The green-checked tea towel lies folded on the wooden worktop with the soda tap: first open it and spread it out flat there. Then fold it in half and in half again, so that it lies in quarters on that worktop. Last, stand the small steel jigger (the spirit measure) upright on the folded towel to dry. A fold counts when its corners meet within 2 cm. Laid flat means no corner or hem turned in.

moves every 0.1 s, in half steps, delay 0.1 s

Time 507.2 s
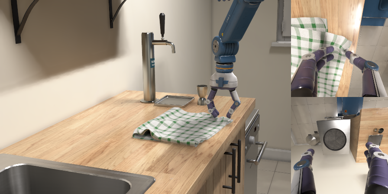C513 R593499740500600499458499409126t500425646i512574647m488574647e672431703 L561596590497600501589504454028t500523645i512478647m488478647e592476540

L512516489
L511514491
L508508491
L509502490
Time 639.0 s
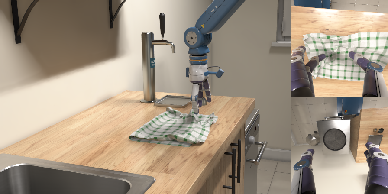C513 R593499740500600499458499409126t500425646i512574647m488574647e672431703 L539586579501600502466502406081t500532645i512412640m488456647e593474540

L487490426497424501500
L487494426497424501500
L487498426498424499500
L487500426498424499500
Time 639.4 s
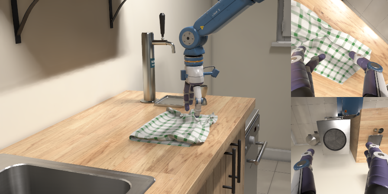C513 R593499740500600499458499409126t500425646i512574647m488574647e672431703 L533585565500600501521501402081t500532645i512412640m488456647e598482531

L488500429498424499500
L488500429498424499500
L488498432498426499500
L491496438498436499500
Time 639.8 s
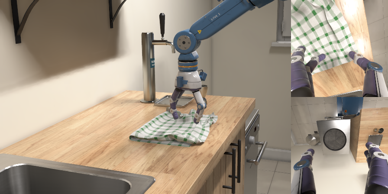C513 R593499740500600499458499409126t500425646i512574647m488574647e672431703 L527587552501600501569500428081t500532645i512412640m488456647e597485530

L496496452498450499500
L504494469497470501500
hold
hold
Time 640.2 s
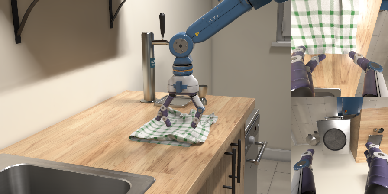C513 R593499740500600499458499409126t500425646i512574647m488574647e672431703 L522588543501600501591500458081t500532645i512412640m488456647e595486532

hold
hold
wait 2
L519494493
hold
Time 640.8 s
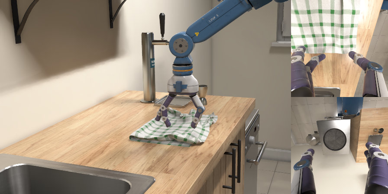C513 R593499740500600499458499409126t500425646i512574647m488574647e672431703 L522588543500600500591500458081t500532645i512412640m488456647e595486532

hold
hold
Lt500498500i500512506m500514500
Li500509505m500512501
Li500517508m500511501
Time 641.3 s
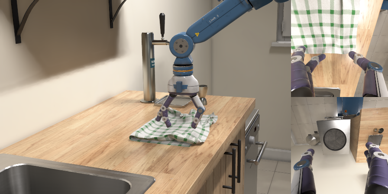C513 R593499740500600499458499409126t500425646i512574647m488574647e672431703 L523588543500600500591500458079t500532645i512414641m488458647e595486531

Li500517507m500511501
Li500517506m500511500
Li500518505m500512499
Li500518504m500512499
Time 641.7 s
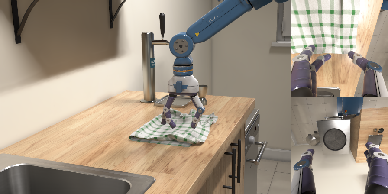C513 R593499740500600499458499409126t500425646i512574647m488574647e672431703 L523588543500600500591500458061t500531645i512433650m488473648e595486531

Li500518503m500509499
Li500518502
Li500518501
Li500518500
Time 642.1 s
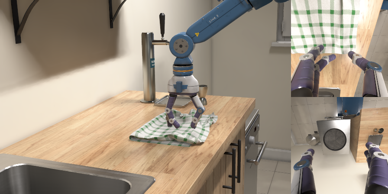C513 R593499740500600499458499409126t500425646i512574647m488574647e672431703 L523588543500600500591500458044t500530645i512454654m488484647e595486531

Li500514499
L518494491i500510498
L527504489502498501500i500507498
L537516489502500504500i500506498
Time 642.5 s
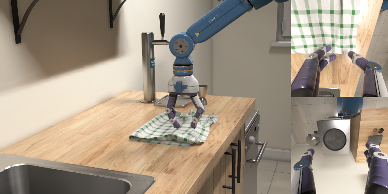C513 R593499740500600499458499409126t500425646i512574647m488574647e672431703 L523588543500600500591500458035t500530645i512472653m488485647e596486531

L541522486504500505500i500506498
L541524486504500505500i500505498
L535520487i500505497
L528512490i500504497
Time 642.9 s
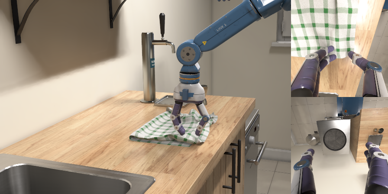C513 R593499740500600499458499409126t500425646i512574647m488574647e672431703 L526595542497600503591504458031t500530645i512479651m488485647e600493525

L522506493i500504497
L518504495i500503498
L519502493
L520500492502498501500
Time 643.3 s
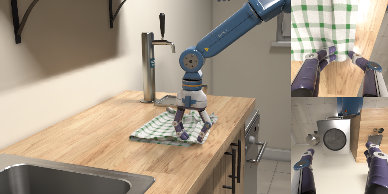C513 R593499740500600499458499409126t500425646i512574647m488574647e672431703 L527599542496600503590504458029t500530645i512484647m488485647e599493526

hold
L520494492500500500500
hold
hold
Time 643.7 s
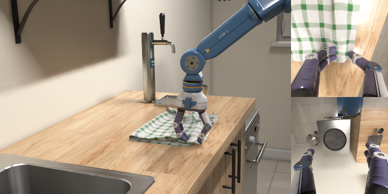C513 R594499740500600499458499409126t500425646i512574647m488574647e672431703 L527600542495600503591506458028t500530645i512485646m488486646e599493526

Lt500491500
Lt500485499
Lt500485499
Lt500485498
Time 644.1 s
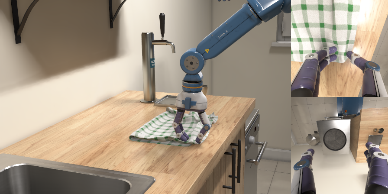C513 R594499740500600499458499409126t500425646i512574647m488574647e672431703 L527600542495600503591506458021t500524645i512485646m488486646e599493526

Lt500485497
L520494492t500484496
hold
hold
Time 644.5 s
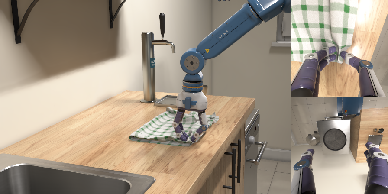C513 R594499740500600499458499409126t500425646i512574647m488574647e672431703 L527600542495600503591506458007t500508643i512484647m488485647e599493526

hold
L519492489
L518488491
L517486490
L516484491
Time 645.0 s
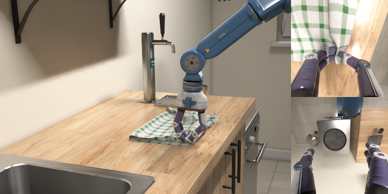C513 R594499740500600499458499409126t500425646i512574647m488574647e672431703 L527599542495600503591506458003t500504643i512484647m488484647e599494526

L513484492
L513484492
L510484492
hold
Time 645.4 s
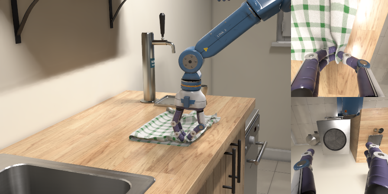C513 R593499740500600499458499409126t500425646i512574647m488574647e672431703 L526599542496600503591505458002t500503642i512484647m488484647e598493527

L514488493
hold
hold
hold
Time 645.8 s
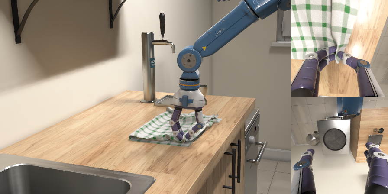C513 R593499740500600499458499409126t500425646i512574647m488574647e672431703 L525598542496600503590505458002t500503642i512484647m488484647e597492528

L516490491
L511490491
L508490488498498499500
L506492487498498496500
L508494488
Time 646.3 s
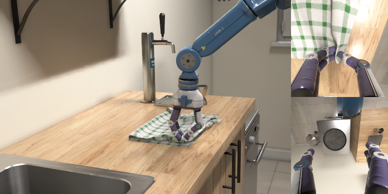C513 R593499740500600499458499409126t500425646i512574647m488574647e672431703 L524598541496600503591505458002t500503642i512484647m488484647e596491530

L508494491
L511494491
L513496492
L514498493
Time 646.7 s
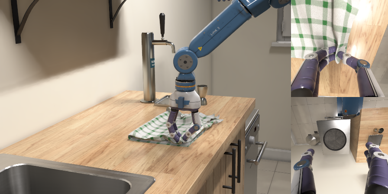C513 R593499740500600499458499409126t500425646i512574647m488574647e672431703 L523599540497600502591503458002t500503642i512484647m488484647e593490533

L516498494
hold
hold
hold
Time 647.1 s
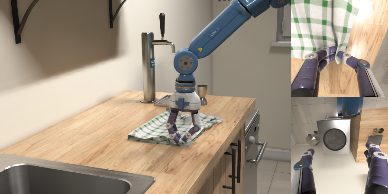C513 R594499740500600499458499409126t500425646i512574647m488574647e672431703 L522600540497600502591504458002t500503642i512484647m488484647e592490534

Lt500511504
hold
Lt500510503
hold
hold
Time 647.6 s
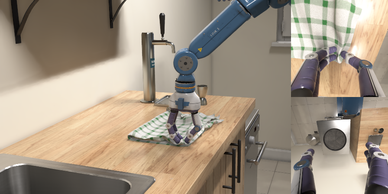C513 R593499740500600499458499409126t500425646i512574647m488574647e672431703 L522600540497600502591504458009t500512645i512485646m488485647e592490534

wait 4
L517494492500500500500
hold
hold
L517496492500498500500i500490500m500491500
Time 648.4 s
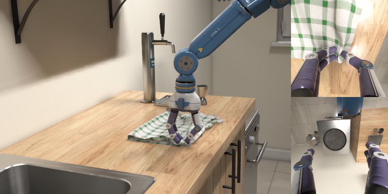C513 R594499740500600499458499409126t500425646i512574647m488574647e672431703 L522600540496600503591504458010t500512645i512485646m488485647e592490533

hold
Li500490500m500490500
Li500489500m500489500
L516494494
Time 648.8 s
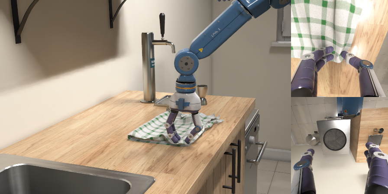C513 R594499740500600499458499409126t500425646i512574647m488574647e672431703 L522600540496600503591505458018t500512645i512476646m488476647e592490533

L516494494500500500500
hold
hold
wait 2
L516494494498498496500
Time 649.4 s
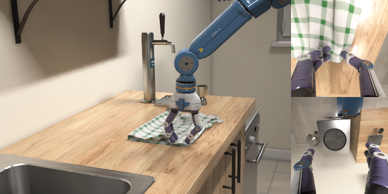C513 R594499740500600499458499409126t500425646i512574647m488574647e672431703 L522600540496600503591505458025t500512645i512469646m488470647e593490533

hold
L516496494498500496500
hold
hold
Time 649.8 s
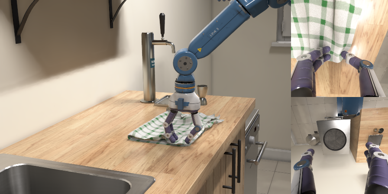C513 R593499740500600499458499409126t500425646i512574647m488574647e672431703 L522600540497600502591503458025t500512645i512469646m488470647e591490535

hold
Li500490500m500489500
Li500483501m500483501
Li500483501m500483501
Li500485500m500484500
